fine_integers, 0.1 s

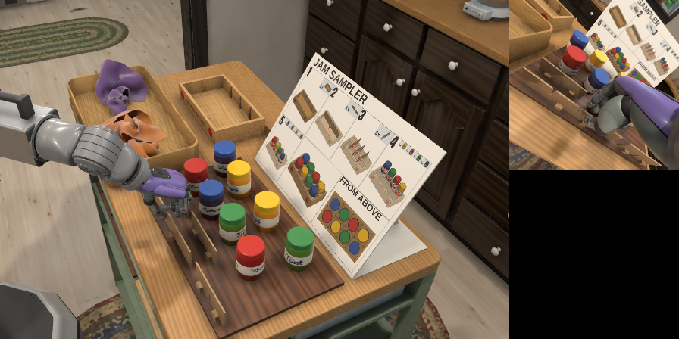R 409 -551 72, 0 0 -100, 96 -28 0, 13, tips 15 34 122, 24 62 123, 6 61 123, -8 31 78, -18 32 70. Base. Camera 14 -1176 769, 55 55 -63, 71 -70 2
40927,-55079,7188,25082,18874,14,1289,1547,3391,12237,2359,6231,12276,618,6128,12265,-847,3096,7799,-1846,3217,7048,0,0,0

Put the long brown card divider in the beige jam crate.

41244,-55124,5185,25082,18880,12,507,1543,3911,12129,2356,5921,12177,618,5729,12265,-852,3070,7735,-1781,3286,7111,5,8,0
